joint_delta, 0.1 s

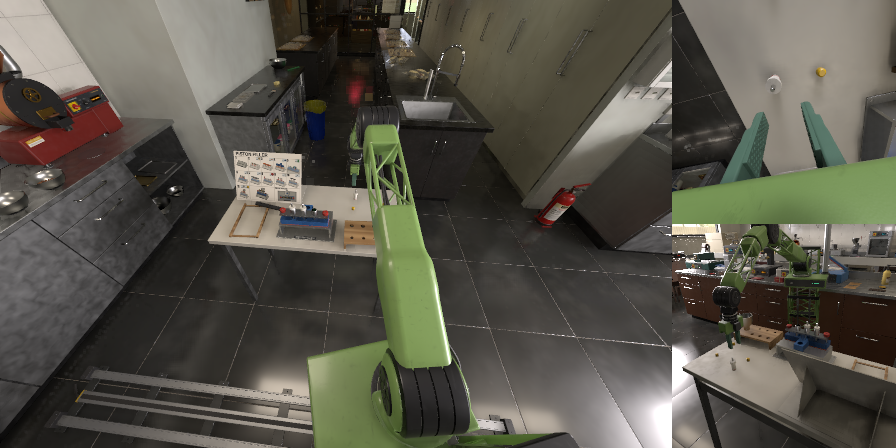R joints 8 66 62 0 52 99, 1088 -140 142, 0 0 -100, -96 29 0, 43. Torso joints 816. Base. Camera 19 179 938, 68 -13 -72, -19 -98 0

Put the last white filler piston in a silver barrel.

R509532462499502492500
